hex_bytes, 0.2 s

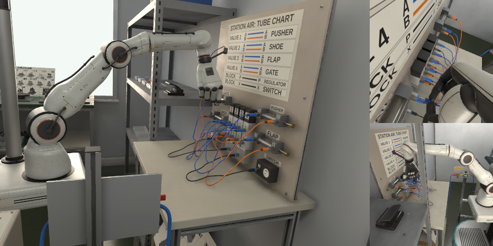R 155 193 1225, 13 90 43, 24 39 -89, 0, tips 24 53 155, 26 78 157, 9 64 89, -15 62 79, -31 60 72. Base. Camera 1311, 2 24 97, 100 -8 0

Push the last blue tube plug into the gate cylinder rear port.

808803800800800800FF7800800800800800800800800800800800800800800800800800800
